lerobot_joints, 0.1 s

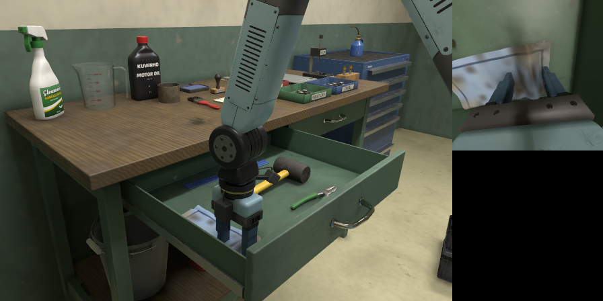R joints 49 31 5 134 -9 15 -81, 477 -315 19, 0 0 -100, -70 71 0, 60. Camera 493 259 457, 1 -93 -37, -100 -1 1
{"j1.pos": 49.4, "j2.pos": 30.8, "j3.pos": 5.0, "j4.pos": 134.3, "j5.pos": -8.8, "j6.pos": 15.2, "j7.pos": -81.3, "grip.pos": 64}

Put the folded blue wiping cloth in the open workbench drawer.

{"j1.pos": 51.1, "j2.pos": 26.0, "j3.pos": 6.8, "j4.pos": 134.4, "j5.pos": -8.0, "j6.pos": 19.8, "j7.pos": -82.1, "grip.pos": 64}
